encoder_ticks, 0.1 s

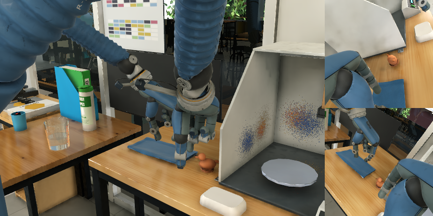R joints 151 39 8 125 -121 -8 76, 592 -289 177, -1 12 -99, 93 37 3, 42, tips 26 28 198, 27 121 200, 11 70 120, -19 65 106. L joints 113 2 29 69 6 -23 -62, 807 -25 87, 3 0 -100, -49 87 -1, 20, tips 27 -43 198, 28 -107 200, 11 -70 119, -19 -65 107. Torso joints 307. Camera -74 -804 585, 71 64 -31, 66 -75 -3
3762,2493,2138,3474,674,1954,2917,42,26,28,198,27,121,200,11,70,120,-19,65,106,3332,2071,2378,2830,2119,1788,1345,20,27,-43,198,28,-107,200,11,-70,119,-19,-65,107,307

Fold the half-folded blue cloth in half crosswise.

3770,2447,2107,3470,678,1989,2936,42,27,28,198,26,121,200,11,70,119,-19,65,106,3265,2024,2411,2690,2076,1676,1263,20,27,-43,197,28,-107,200,11,-70,119,-19,-65,107,307
